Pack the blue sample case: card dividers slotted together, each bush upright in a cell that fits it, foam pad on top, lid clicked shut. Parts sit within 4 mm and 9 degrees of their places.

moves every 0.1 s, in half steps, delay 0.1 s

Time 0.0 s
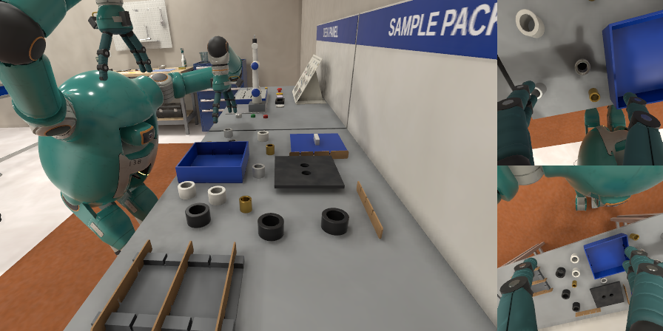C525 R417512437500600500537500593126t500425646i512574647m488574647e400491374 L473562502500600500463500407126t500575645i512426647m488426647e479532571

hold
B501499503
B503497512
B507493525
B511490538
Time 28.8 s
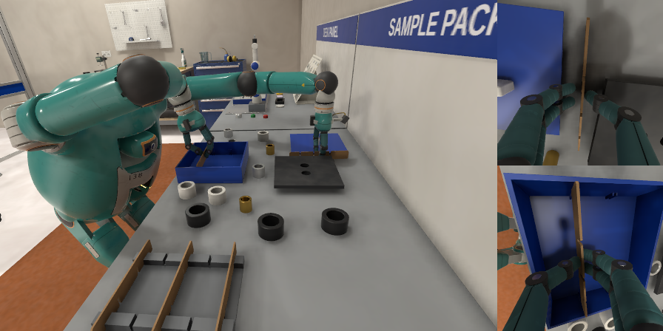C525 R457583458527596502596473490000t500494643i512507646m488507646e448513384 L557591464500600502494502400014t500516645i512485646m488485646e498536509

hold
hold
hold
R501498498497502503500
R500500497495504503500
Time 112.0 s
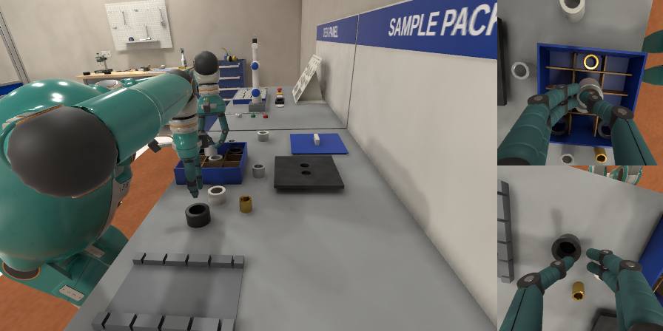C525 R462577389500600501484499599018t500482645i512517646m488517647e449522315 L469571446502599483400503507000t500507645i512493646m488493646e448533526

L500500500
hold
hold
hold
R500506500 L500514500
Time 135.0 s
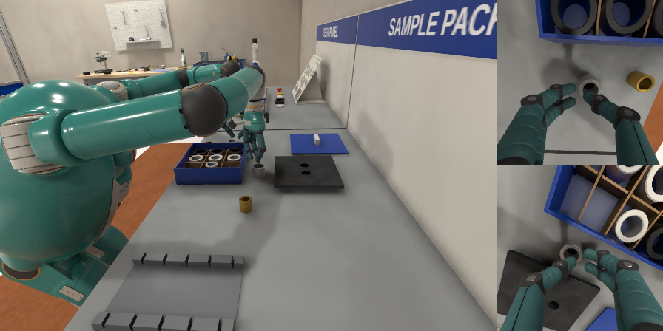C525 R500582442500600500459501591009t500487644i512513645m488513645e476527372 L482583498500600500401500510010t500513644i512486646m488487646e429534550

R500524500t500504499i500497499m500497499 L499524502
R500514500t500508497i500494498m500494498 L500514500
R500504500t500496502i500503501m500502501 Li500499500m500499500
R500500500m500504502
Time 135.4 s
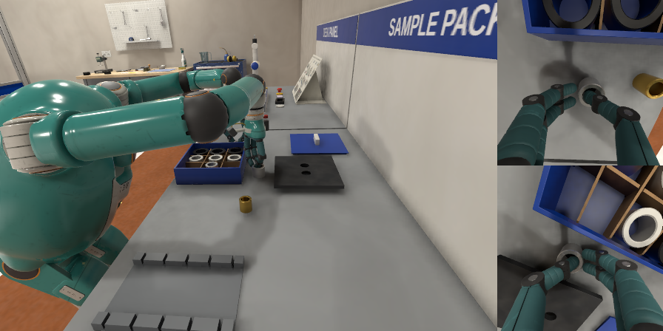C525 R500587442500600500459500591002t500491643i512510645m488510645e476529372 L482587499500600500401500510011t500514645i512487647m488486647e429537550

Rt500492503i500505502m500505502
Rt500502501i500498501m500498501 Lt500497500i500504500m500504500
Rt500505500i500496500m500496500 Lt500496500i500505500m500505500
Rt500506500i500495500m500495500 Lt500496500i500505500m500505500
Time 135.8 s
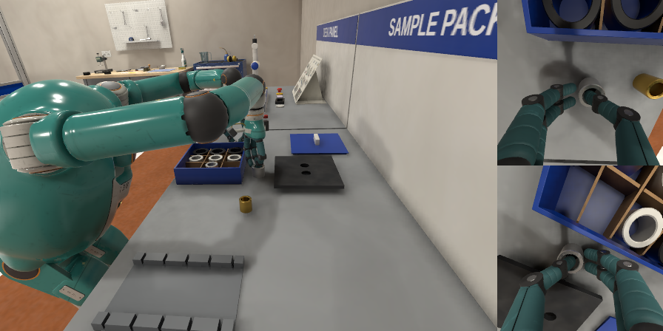C525 R500587442500600500459500591012t500485646i512514647m488514647e476529371 L482587499500600500401500510010t500514645i512487647m488487647e429537550

Rt500506500i500495500m500495500 Lt500496500i500505500m500505500
Rt500505500i500495500m500495500 Lt500496500i500505500m500505500
Rt500502499i500499499m500499499 Lt500497499i500503499m500502499
Rt500510494i500493496m500492496 Lt500490495i500508496m500507496
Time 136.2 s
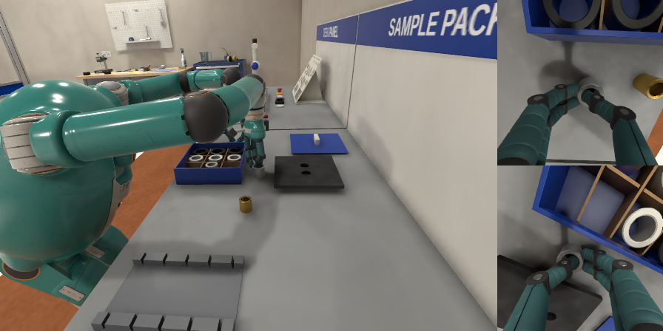C525 R500587442500600500459500591001t500491647i512509647m488509648e476529371 L482587499500600500401500510001t500510646i512492647m488492647e429537550

Rt500520489i500485493m500485493 Lt500484491i500513493m500512494
Rt500526484i500480490m500479489 Lt500482490i500514493m500513493
Rt500524486 Lt500482490i500514493m500514493
hold
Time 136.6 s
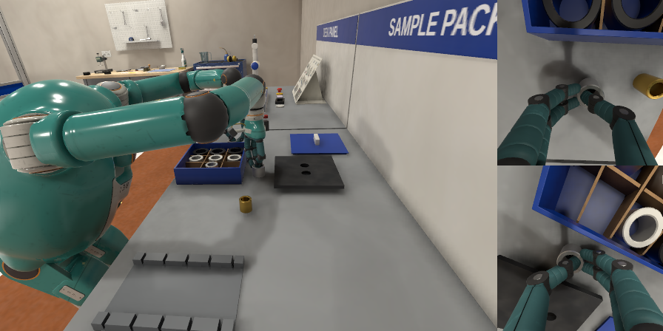C525 R500587442500600500459500591000t500493645i512507646m488508646e476529371 L482588499500600500401500510000t500508644i512493646m488493646e429537550

Rm500480490 Lt500483491
hold
R500496500 L500496500
R500490500 L500492500
R500470500 L500480500
R497450500502498501500e497472500 L500466500e497476500
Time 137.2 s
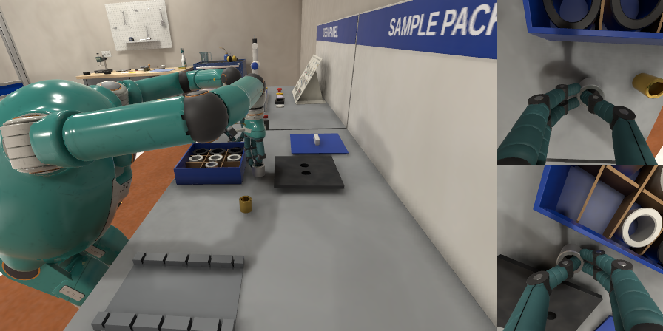C525 R500587442500600500459500591000t500493645i512507646m488508646e476529371 L482587499500600500401500510000t500508644i512493646m488494646e429536550

R484430500503482500500e494460492 L499446502e500470497
R472424500506464500500 L497436503t500480489i500516492m500515493e500472497
R459446499508444499500 L491438511t500478488i500518491m500517492
R447478497511430499500 L486450517t500477487i500519490m500518491
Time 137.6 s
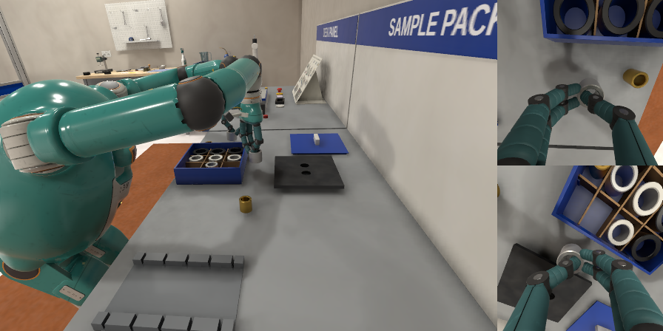C525 R496571442500600503443498582000t500493645i512507646m488508646e474522368 L482575499500600500401500510000t500508644i512493646m488493646e428530550

R442496498513424498500 L486466520500498500500
R442504498512426495500e498512465 L487486518
R447504497512430495500e497510469 L493496512
R453504500511438493500e498510477
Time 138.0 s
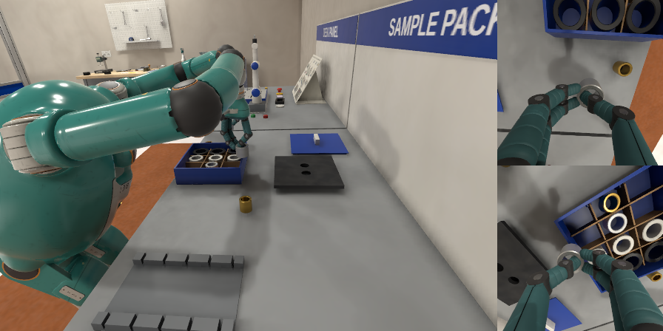C525 R485571442500599511411495545000t500493645i512507646m488508646e474524362 L479569503500600500400500509000t500508644i512493646m488493646e426528552

R464500499510452495500e497504482
R476504498505470497500e499508489
R490498499504486498500
hold
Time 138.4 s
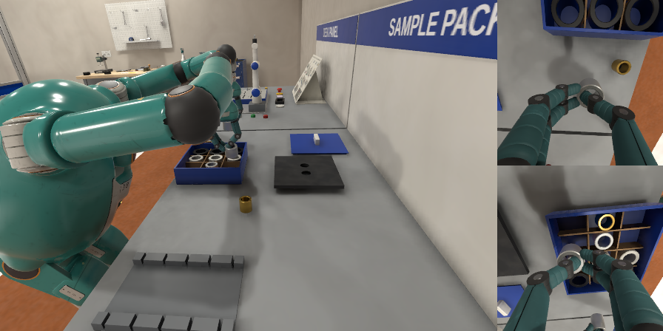C525 R477571442499598517401497510000t500493645i512507646m488508646e474525358 L479569503500600500400500509000t500508644i512493646m488493646e425527552

R500500500499500502500
hold
R500500500500500500500
hold
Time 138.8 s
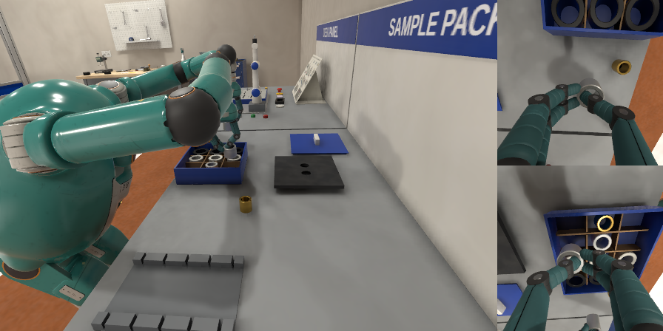C525 R477571442498598517400497508000t500493645i512507646m488508646e474526358 L479569503500600500400500509000t500508644i512493646m488493646e425527552

hold
R502514501
R502528501
R500532500
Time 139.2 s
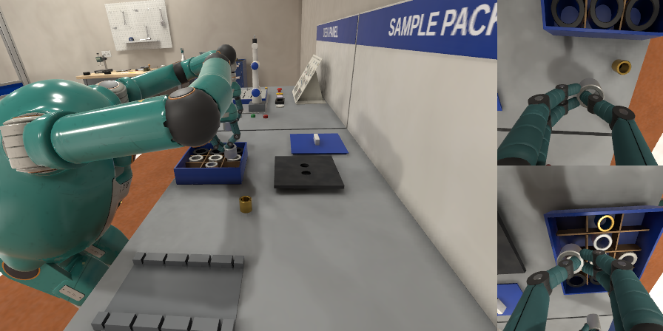C525 R477572442498598518400497508000t500493645i512507646m488508646e474526358 L479569503500600500400500509000t500508644i512493646m488493646e425527552

R501524498
R501518498
R498512499
R498508496
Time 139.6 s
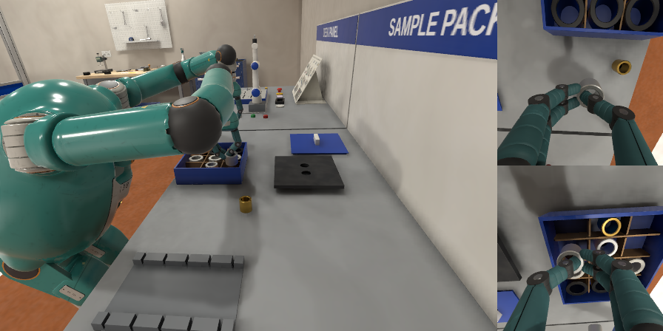C525 R477578442498598518400497508000t500493645i512507646m488508646e474530357 L479569503500600500400500509000t500508644i512493646m488493646e425527552

R501504493
R501508496493500502500
R502514504485500503500
R504520511482500509500
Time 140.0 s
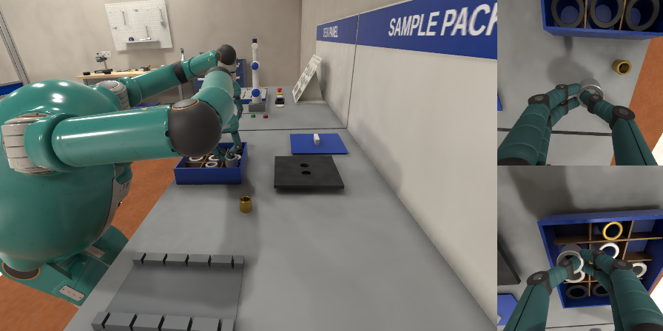C525 R477580441497599514400496508000t500493645i512507646m488508646e475530360 L479569503500600500400500509000t500508644i512493646m488493646e425527552

R507522511486500514500
R508520506487498515500
R506516505490498512500
hold
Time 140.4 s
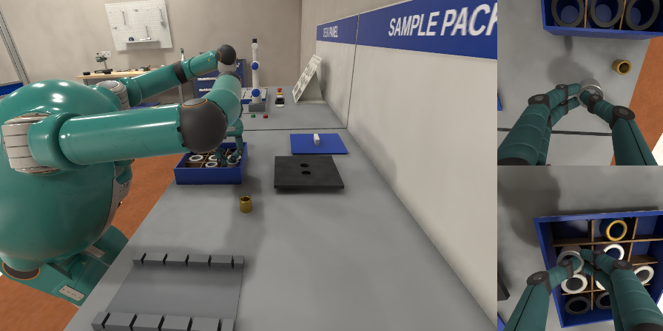C525 R478584442488599503401487508000t500493645i512507646m488508646e476532367 L479569503500600500400500509000t500508644i512493646m488493646e425527552

R499504502
hold
hold
hold
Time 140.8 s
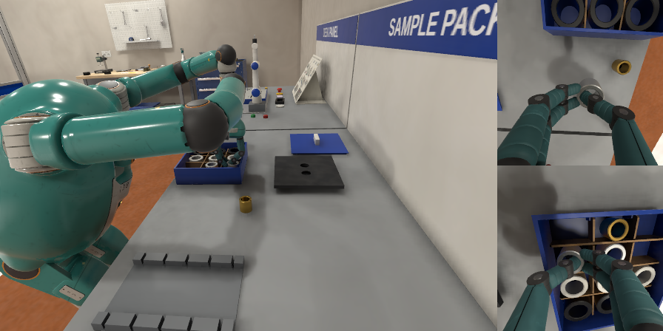C525 R478585443486599502401486509000t500493645i512507646m488508646e476533368 L479569503500600500400500509000t500508644i512493646m488493646e425527552

Rt500512494i500490496m500489495
R500500500499500502500t500501500i500499500m500499500
Rt500499500i500501500m500501500
Rt500498500i500503500m500503500
Rt500497499i500503499m500503499
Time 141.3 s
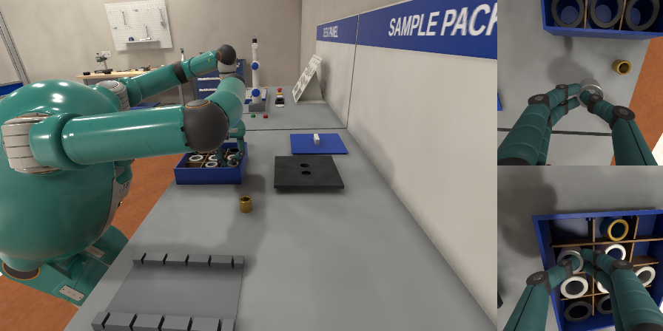C525 R478585443486599502401485509001t500491646i512509647m488510647e476533368 L479569503500600500400500509000t500508644i512493646m488493646e425527552

Rt500495500i500505500m500504500 Lt500478487i500520489
Rt500495500
hold
hold
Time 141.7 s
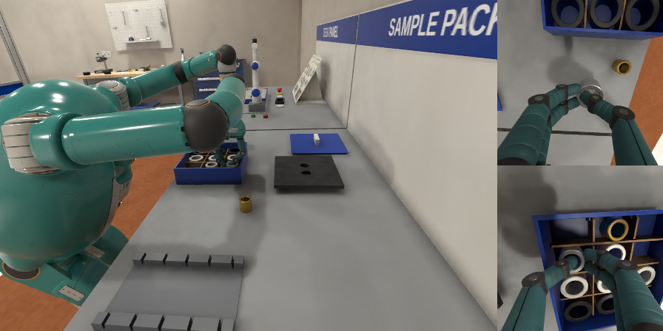C525 R478585443486599501401485509010t500487645i512514646m488514647e476533368 L479569503500600500400500509000t500508644i512493646m488494646e425527552

Rt500498500
R503486500t500498501 L496500492
R503462500t500497501e499476502 L490500478497500500500
R504446483500502497500e496466486 L479500459496500499500
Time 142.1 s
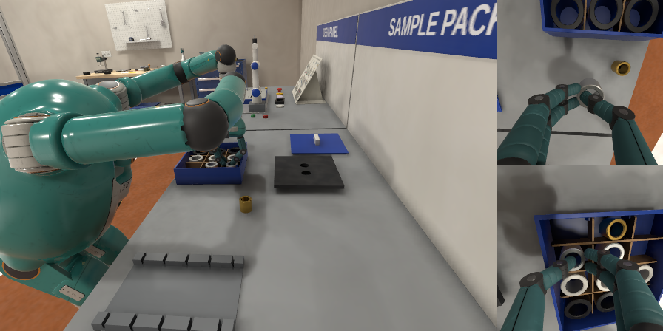C525 R479582443486599502401486509013t500485646i512514647m488514647e476530368 L478569501500600499400500509000t500508644i512493646m488494646e425528552

R508442450498506496500t500499500e490464453 L471502441494500500500
R516454416498512493500t500501500e485470425 L467500428493500499500
R521482395498514493500e479486404 L463504419493500499500
R523506383496514492500e471500392 L459504416492500501500
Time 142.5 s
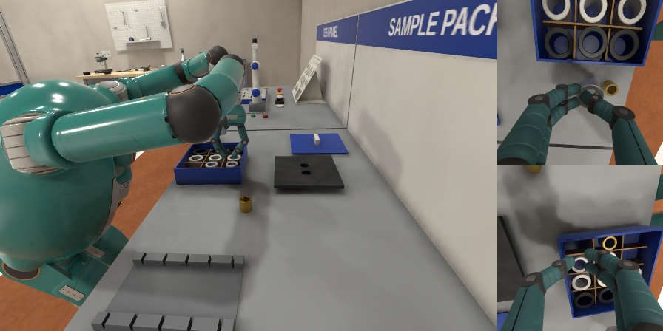C525 R482573427490600501402490516013t500484646i512514647m488514647e473525353 L471570487501600495400501509000t500508644i512493646m488494646e429528549

R524512382498514490500e462502393 L459500416492500501500
R521516385498516490500e456500400 L459502416493500499500
R521516392496514492500e453498410 L460504417493500499500
R519510412498510493500 L462504415492500501500
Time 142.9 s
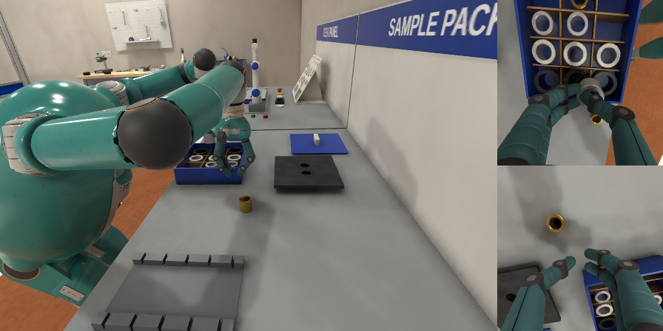C525 R486576405497600501403497526012t500485646i512514647m488514647e466525336 L463570471502600490400503509000t500508644i512493646m488494646e434528545

R512508439498508496500 L460506417492500501500
R507504467 L464504425492500501500
R503500487498502499500 L468500436493500499500
L476500451493500499500
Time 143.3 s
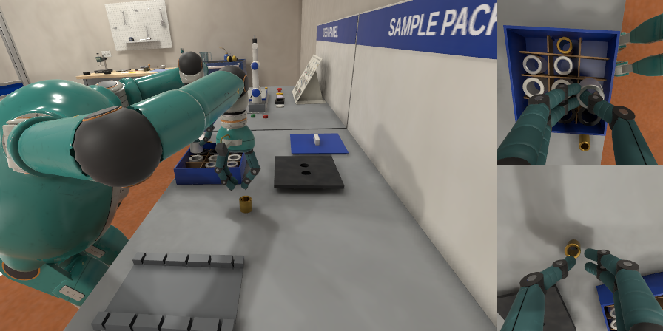C525 R489577393500600500405500530012t500485646i512514647m488514647e459525325 L455571453501599485400503509000t500508644i512493646m488494646e442529535

L484500466
L491502479
hold
hold
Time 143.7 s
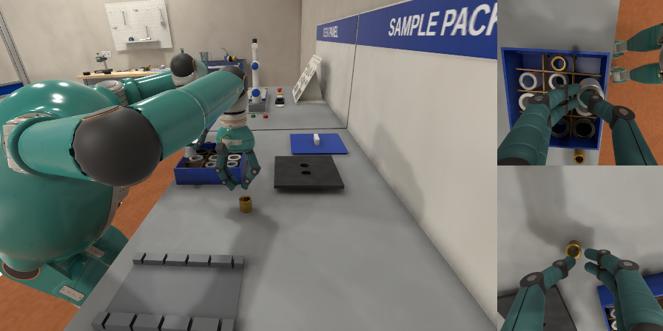C525 R489577393500600500405500531012t500485646i512514647m488514647e459525325 L452571447502598482400504509000t500508644i512493646m488494646e445529530

hold
hold
hold
R500506500t500501500i500499500m500499500 L501514498
R500514500 L503530500500498497500e499506502
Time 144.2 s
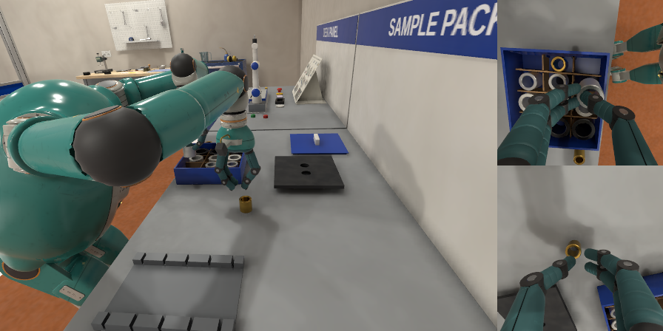C525 R489577393500600500405500531012t500485646i512514647m488514647e459525325 L452571447502598482400503509000t500508644i512493646m488494646e445529530

R499518502 L502532501e499510502
R499518502 L502524501501500498500
R500518500503500500500 L500518500
R498518499 L500514500
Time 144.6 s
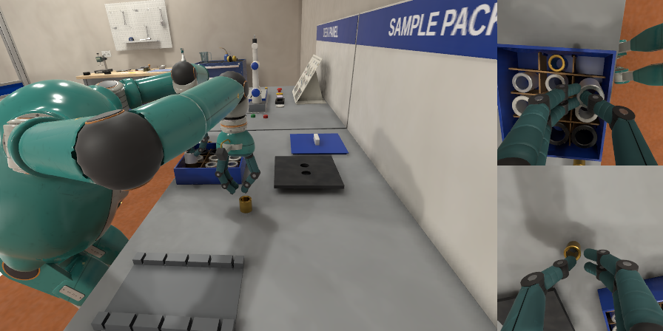C525 R488580393500600499405500531010t500486646i512513646m488513647e459526325 L452577447503598483400505508000t500508644i512493646m488494646e445532530

R498514499500500500500 L500508503
R500512500 L500506506501500498500
R502512501 L500508503507500498500
R500514500 L500514497514500499500
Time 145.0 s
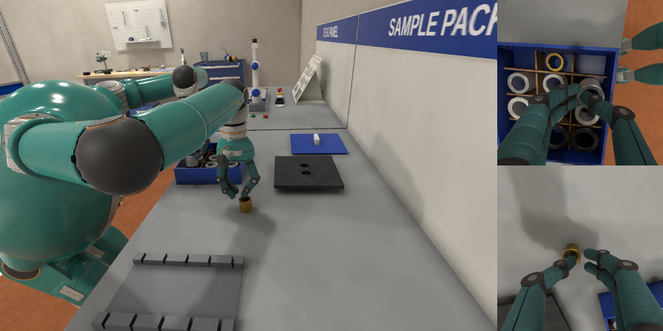C525 R488584393500600500405500531010t500486646i512513646m488513647e459528325 L452580447504599484400505508000t500508644i512493646m488494646e446533530

R501514498 L496516492516500493500
R501512498 L492520491517498486500
R500510500 L491518492513498485500
R499508502 L492514494510500488500
